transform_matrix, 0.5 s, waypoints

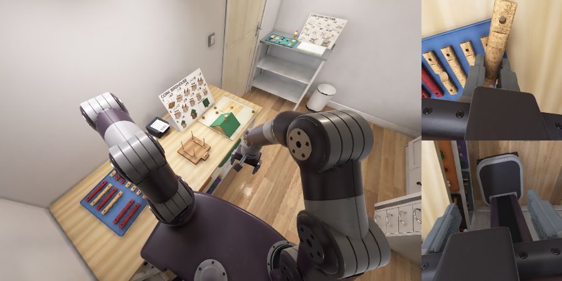R 349 33 251, 0 0 -100, 0 -100 0, 94. L 158 451 115, 0 0 -100, -49 -87 0, 21. Base. Head 26 55. Camera 6 34 889, 52 25 -82, 44 -90 0
right matrix: 1.000 0.000 -0.001 0.349 0.000 -1.000 -0.002 0.033 -0.001 0.002 -1.000 0.251; gripper: 0.094
left matrix: 0.874 -0.486 -0.004 0.158 -0.486 -0.874 0.005 0.451 -0.006 -0.002 -1.000 0.115; gripper: 0.021
base: 0.000 0.000 0.000
head: 0.458 0.954

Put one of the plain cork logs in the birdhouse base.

right matrix: 1.000 0.000 -0.001 0.349 0.000 -1.000 -0.001 0.033 -0.001 0.001 -1.000 0.250
left matrix: 0.643 -0.766 0.002 0.327 -0.766 -0.643 0.005 0.372 -0.002 -0.005 -1.000 0.156; gripper: 0.019
